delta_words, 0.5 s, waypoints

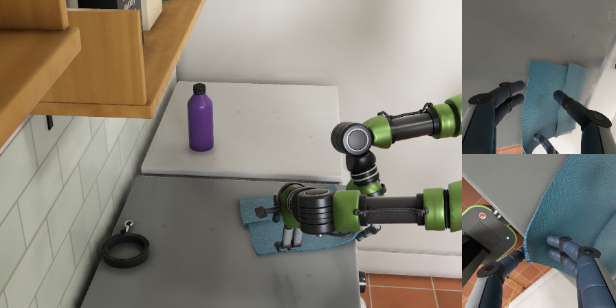R 272 954 1335, -16 98 13, -75 -20 63, 23, tips 0 -19 146, 12 21 147, -12 22 147. L 98 900 1263, -19 87 46, -20 -49 85, 45, tips 0 32 146, 12 -30 147, -12 -30 146. Camera 970, -1 49 87, 100 1 0

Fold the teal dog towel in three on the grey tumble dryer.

R left 3 up 3 away 3 tipnear 8 tipright 10 close 23t500509497i500492497m500492497 L right 0 open 1t500500500i500500500m500500500
